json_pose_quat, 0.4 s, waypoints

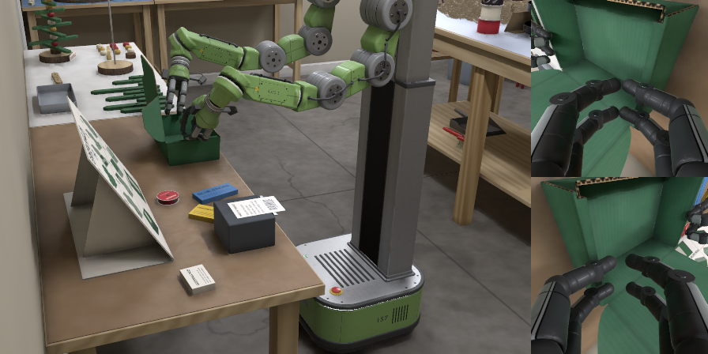R 646 -94 934, 33 63 -70, 1 74 67, 9, tips 18 -10 144, 18 14 147, -18 15 147, -18 -15 146. L 654 105 933, 30 -64 -71, 3 74 -67, 0, tips 18 10 144, 18 -7 144, -18 -8 144, -18 7 144. Base. Camera 1092 1733 1574, -35 -84 -42, -92 38 1
{"right": {"position": [0.646, -0.094, 0.934], "rotation": [0.153, 0.067, 0.920, 0.354], "gripper": 0.009, "thumb": [0.018, -0.010, 0.144], "index": [0.018, 0.014, 0.147], "middle": [-0.018, 0.015, 0.147], "ring": [-0.018, -0.015, 0.146]}, "left": {"position": [0.654, 0.105, 0.933], "rotation": [0.144, -0.042, 0.923, -0.355], "gripper": 0.000, "thumb": [0.018, 0.010, 0.144], "index": [0.018, -0.007, 0.144], "middle": [-0.018, -0.008, 0.144], "ring": [-0.018, 0.007, 0.144]}, "base": [0.000, 0.000, 0.000]}

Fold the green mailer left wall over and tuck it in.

{"right": {"position": [0.645, -0.093, 0.913], "rotation": [0.149, 0.068, 0.921, 0.352], "gripper": 0.017, "thumb": [0.019, -0.019, 0.148], "index": [0.018, 0.015, 0.146]}, "left": {"position": [0.654, 0.105, 0.916], "rotation": [0.143, -0.042, 0.923, -0.355], "gripper": 0.017, "thumb": [0.019, 0.018, 0.148], "index": [0.018, -0.015, 0.147], "middle": [-0.018, -0.015, 0.146], "ring": [-0.018, 0.015, 0.146]}}
